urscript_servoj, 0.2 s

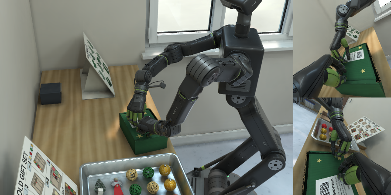R joints 71 -9 -85 62 85 -47 -16, 444 247 900, -6 11 -99, 15 98 10, 6, tips 15 36 125, 21 57 125, 4 57 125, -13 58 122, -27 60 109. L joints -48 127 -15 113 82 41 14, 405 314 897, 23 -33 -92, -76 53 -38, 4, tips 15 -37 124, 23 -56 125, 6 -56 125, -10 -40 66, -22 -39 60. Torso joints 442. Base. Camera 234 1507 1791, 12 -85 -51, -99 -16 2
servoj([1.2360, -0.1548, -1.4797, 1.0743, 1.4749, -0.8184, -0.2845]) # right
rq_move(238) # right
set_thumb([0.015, 0.036, 0.125]) # right
set_index([0.021, 0.057, 0.125]) # right
set_middle([0.004, 0.057, 0.125]) # right
set_ring([-0.013, 0.058, 0.122]) # right
set_little([-0.027, 0.060, 0.109]) # right
servoj([-0.8307, 2.2159, -0.2576, 1.9715, 1.4266, 0.7091, 0.2464]) # left
rq_move(245) # left
set_thumb([0.015, -0.037, 0.124]) # left
set_index([0.023, -0.056, 0.125]) # left
set_middle([0.006, -0.056, 0.125]) # left
set_ring([-0.010, -0.040, 0.066]) # left
set_little([-0.022, -0.039, 0.060]) # left
set_torso([0.442])
set_base([0.000, 0.000, 0.0000])

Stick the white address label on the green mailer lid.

servoj([1.2250, -0.1574, -1.4824, 1.0670, 1.4685, -0.8090, -0.2911]) # right
set_thumb([0.015, 0.035, 0.125]) # right
set_index([0.021, 0.058, 0.125]) # right
set_middle([0.005, 0.057, 0.126]) # right
set_little([-0.028, 0.060, 0.109]) # right
rq_move(244) # left
set_little([-0.021, -0.039, 0.060]) # left
set_base([0.000, 0.000, -0.0001])
